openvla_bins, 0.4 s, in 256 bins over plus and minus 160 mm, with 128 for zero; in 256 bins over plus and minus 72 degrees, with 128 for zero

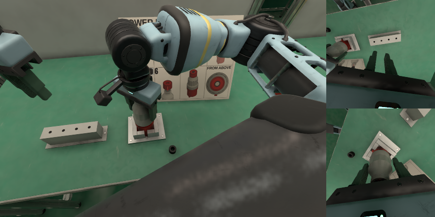R -63 8 419, 0 59 81, -85 -42 31, 67. L -276 -35 302, 0 58 81, -97 -19 14, 22. Camera 454, 0 -59 -81

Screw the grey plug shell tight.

128 128 128 128 85 69 156 128 128 128 128 128 128 52
